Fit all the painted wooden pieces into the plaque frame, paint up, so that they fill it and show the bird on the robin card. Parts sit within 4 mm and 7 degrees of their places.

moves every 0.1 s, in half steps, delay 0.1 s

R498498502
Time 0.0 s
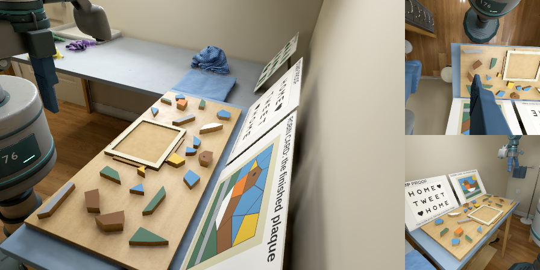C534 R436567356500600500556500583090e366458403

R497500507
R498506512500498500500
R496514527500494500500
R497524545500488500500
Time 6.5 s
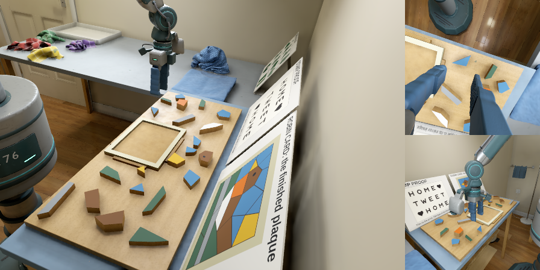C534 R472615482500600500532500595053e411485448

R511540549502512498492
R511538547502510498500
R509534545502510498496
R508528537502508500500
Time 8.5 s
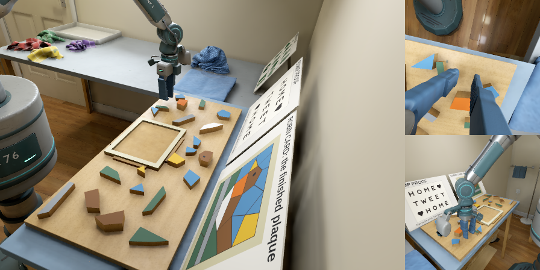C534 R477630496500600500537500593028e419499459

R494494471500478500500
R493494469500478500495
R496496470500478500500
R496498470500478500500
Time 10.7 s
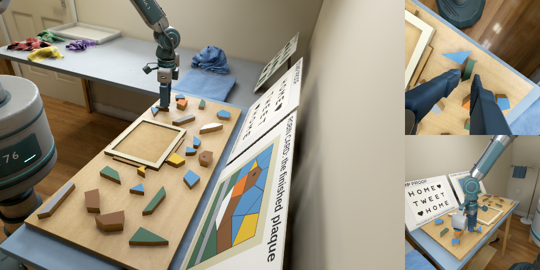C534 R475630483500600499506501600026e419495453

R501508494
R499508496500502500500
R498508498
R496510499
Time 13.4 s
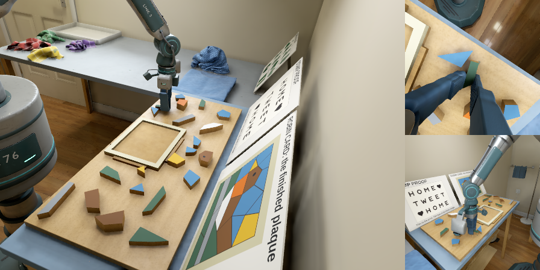C534 R476636483500600499509501600015e421499454

hold
R496496499
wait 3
R498492500
R498484500
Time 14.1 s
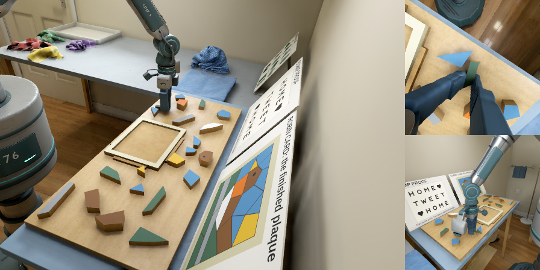C534 R476636482501600499509501600015e421498454

R498472500
R496464499
R496460499
R496460499
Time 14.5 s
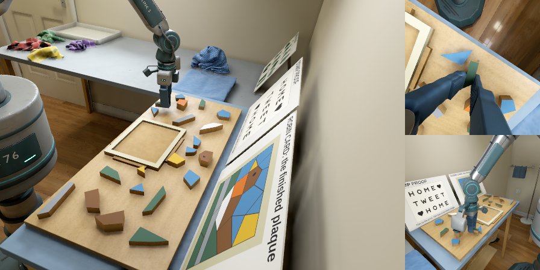C534 R476631483501600499509501600015e419495453

R495468497500504502500
R495476493500508500500
R492486489500514500500
R490494487500518500500
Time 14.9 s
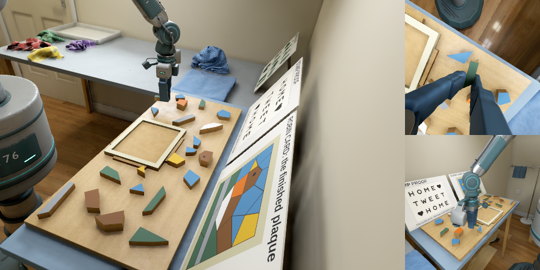C534 R475625482500600499513501599015e416491451

R489498481500522500500
R489500477500528500500
R488498474500532500500
R488498474500534500500
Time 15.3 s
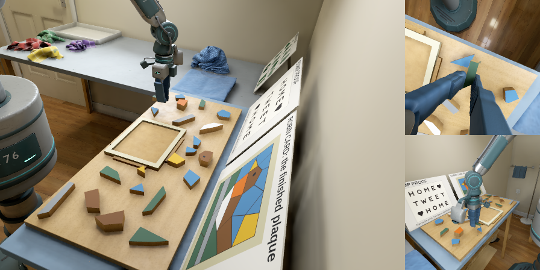C534 R473625478500600499530501595015e416489448

R488498472500536498500
R486498472500538498500
R486496472500538500500
R485496470500538500500
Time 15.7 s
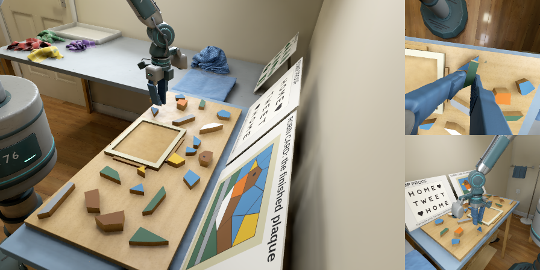C534 R471625472501600500555500584015e415487445

R483498470500538500500
R481498470500538500500
R483496470500538500500
R483498470500538500500
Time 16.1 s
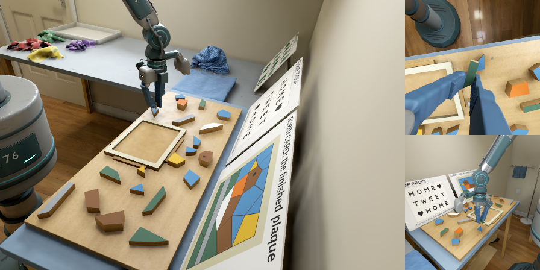C534 R468625466500600500576500565015e414485442

R484498472498538500500
R484498472498538500500
R484496472500538500500
R483498470500538500500
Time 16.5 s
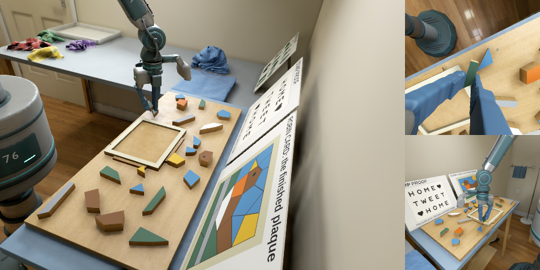C534 R465625460500600499591500541015e413483439

R483498470500538500500
R483498470500538500500
R481496470500536500500
R481496470498536500500
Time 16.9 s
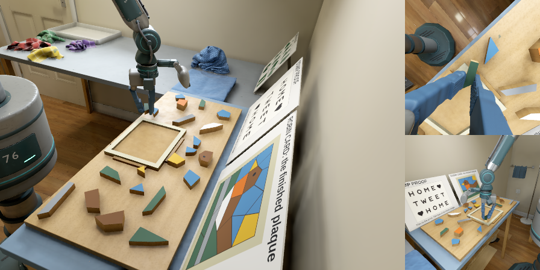C534 R462625454500600500599500514015e412481436

R483498470498538500500
R484498472500536500500
R486498474500534500500
R488498474500530498500
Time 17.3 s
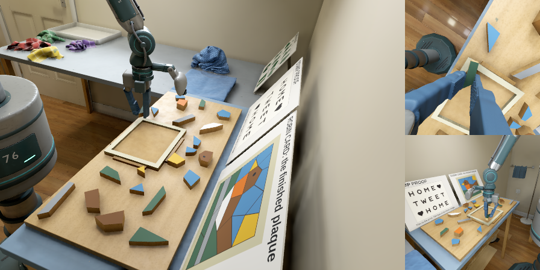C534 R459625448499600500599501488015e411480433

R491502479500524498500
R490506485500520500500
R493512491498516500500
R497516492498510500500
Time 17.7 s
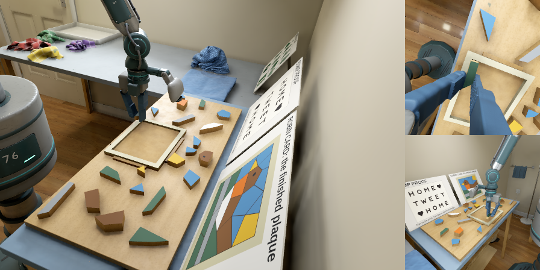C534 R457626444500600500595500470015e412480431

R497518494500504500500
R495518497502502500500
R494514499
R496508501
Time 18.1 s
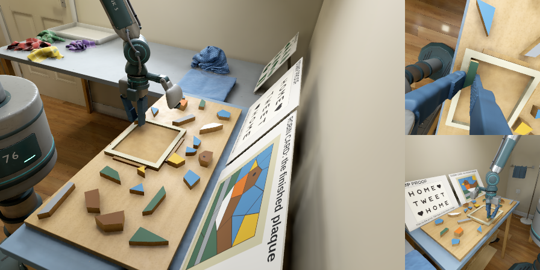C534 R457631443500600500594500467015e414482432

R496502501
hold
hold
R498500500
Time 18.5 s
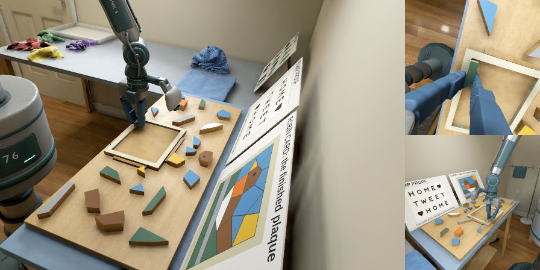C534 R457632443500600500594500467015e415482432

R500502500500502500500
R500504502
R498504500
R498504500
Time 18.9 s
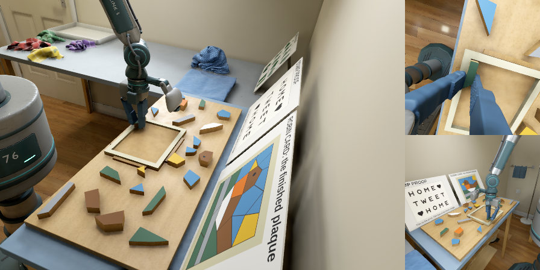C534 R457633443500600500594500466015e416483432

R498504500
R498504500
R498504500
R496502501
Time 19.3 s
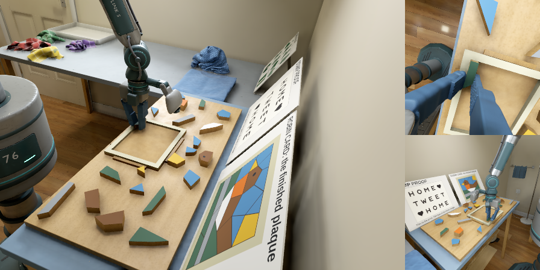C534 R457634443500600500594500466015e417484432

R496500501
R494500501
hold
R496498501
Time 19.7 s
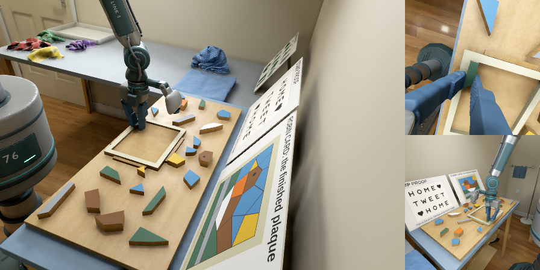C534 R457635444500600500594500466015e417484433

R496498503
hold
R498498500
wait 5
R496498499
R494498499500502500500
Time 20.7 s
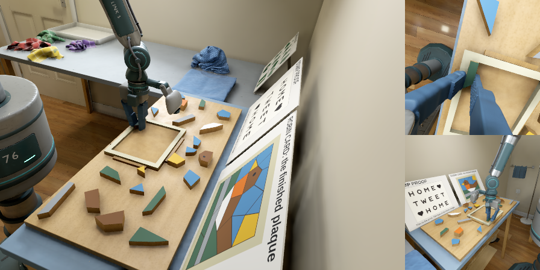C534 R457635444500600500594500466015e417485433

hold
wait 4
R494498499500500500515
R494498499500500500508
hold
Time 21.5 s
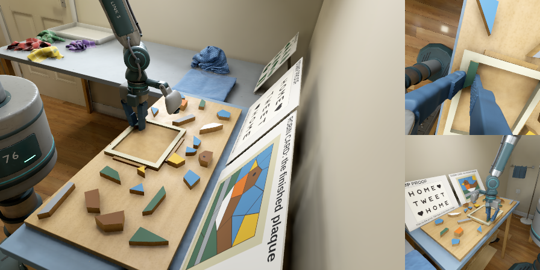C534 R457635444500600500594500466015e417484433

hold
hold
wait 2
R496502501
R498498500
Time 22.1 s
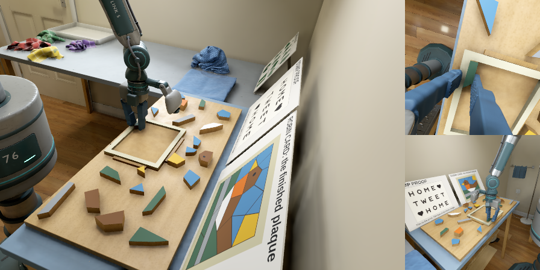C534 R457634444500600500594500466023e417484433

R498494498
R500484498
R500472498
R500464500
